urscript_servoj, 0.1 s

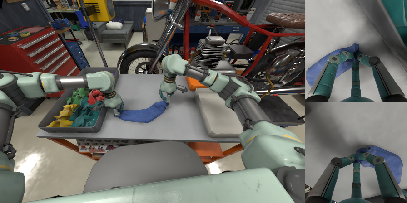R joints 74 30 -72 97 122 -126 -6, 512 -143 941, 0 0 -100, -42 91 0, 4, tips 0 -6 147, 11 6 146, -9 7 146. L joints 92 35 -107 105 113 -88 -14, 481 162 902, 0 0 -100, 34 94 0, 3, tips 0 5 148, 10 -7 146, -9 -7 147. Torso joints 389. Base. Head -7 50. Camera 104 -9 1420, 64 -7 -77, -11 -99 0
servoj([1.2923, 0.5284, -1.2549, 1.7009, 2.1311, -2.2062, -0.1072]) # right
rq_move(248) # right
set_thumb([0.000, -0.006, 0.147]) # right
set_index([0.011, 0.006, 0.146]) # right
set_middle([-0.009, 0.007, 0.146]) # right
servoj([1.6079, 0.6104, -1.8668, 1.8328, 1.9751, -1.5428, -0.2422]) # left
rq_move(249) # left
set_thumb([0.000, 0.005, 0.148]) # left
set_index([0.010, -0.007, 0.146]) # left
set_middle([-0.009, -0.007, 0.147]) # left
set_torso([0.389])
set_base([0.000, 0.000, 0.0000])
set_head([-0.1152, 0.8676])

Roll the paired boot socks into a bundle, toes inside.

servoj([1.3311, 0.4931, -1.2852, 1.7461, 2.1722, -2.2114, 0.0361]) # right
rq_move(183) # right
set_thumb([0.000, 0.025, 0.123]) # right
set_index([-0.024, -0.014, 0.114]) # right
set_middle([0.026, -0.016, 0.112]) # right
servoj([1.6067, 0.6100, -1.8669, 1.8321, 1.9739, -1.5424, -0.2426]) # left
rq_move(213) # left
set_thumb([0.000, -0.019, 0.132]) # left
set_index([-0.016, 0.009, 0.126]) # left
set_middle([0.019, 0.011, 0.125]) # left
